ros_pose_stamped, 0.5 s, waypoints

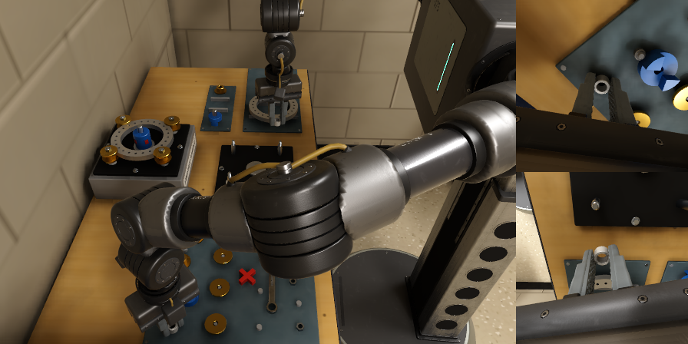R 433 -150 81, 0 0 -100, 95 31 0, 19. L 589 412 16, 0 0 -100, -71 -70 0, 19. Base. Camera 399 752 727, 7 -73 -68, -100 -10 0
right_pose: {position: {x: 0.4326, y: -0.1497, z: 0.0811}, orientation: {x: -0.589, y: -0.808, z: 0.002, w: 0.001}}
right_gripper: {position: 0.0185}
left_pose: {position: {x: 0.5893, y: 0.4118, z: 0.0157}, orientation: {x: -0.923, y: 0.384, z: -0.001, w: 0.001}}
left_gripper: {position: 0.0187}
base: {forward: 0.0000, left: 0.0000, turn_left: 0.000}

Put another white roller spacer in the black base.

right_pose: {position: {x: 0.4196, y: -0.0969, z: 0.0751}, orientation: {x: -0.589, y: -0.808, z: 0.000, w: 0.002}}
right_gripper: {position: 0.0005}
left_pose: {position: {x: 0.5893, y: 0.4117, z: 0.0158}, orientation: {x: -0.923, y: 0.384, z: -0.001, w: 0.001}}
left_gripper: {position: 0.0000}
